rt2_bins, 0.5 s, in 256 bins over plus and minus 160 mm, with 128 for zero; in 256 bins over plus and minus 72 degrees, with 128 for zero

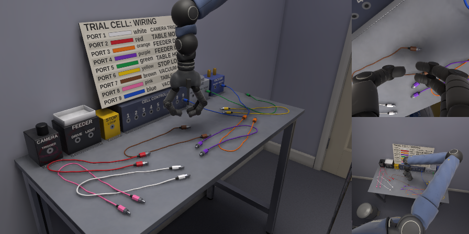R 640 -350 82, 1 -1 -100, -84 -54 0, 20, tips 0 -22 158, 15 20 160, -15 20 160. Camera 329 552 505, 33 -85 -41, -93 -36 0

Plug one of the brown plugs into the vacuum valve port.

0 124 129 127 128 128 192 222 128 128 128 128 128 128 128 128 128
